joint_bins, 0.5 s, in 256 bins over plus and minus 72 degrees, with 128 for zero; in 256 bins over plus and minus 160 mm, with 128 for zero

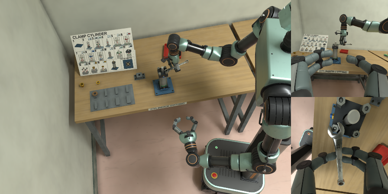R joints 22 5 84 4 -107 50, 527 -274 1030, -1 -1 -100, 63 -78 0, 10, tips 0 -15 129, 12 12 130, -12 12 130. L joints -11 11 84 114 -72 -20, 422 95 1080, 37 -92 11, -93 -37 0, 29, tips 0 24 129, 12 -23 131, -12 -23 131. Torso joints 942. Base. Camera 371 761 2317, 19 -52 -84, -97 -21 -9

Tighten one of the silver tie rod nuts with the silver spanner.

128 128 127 128 129 128 0 128 128 128 128 128 128 128 128 128 128 128 128 128 128 128 59 128 128 128 128 128 128 128 128 128 128 128 128 128
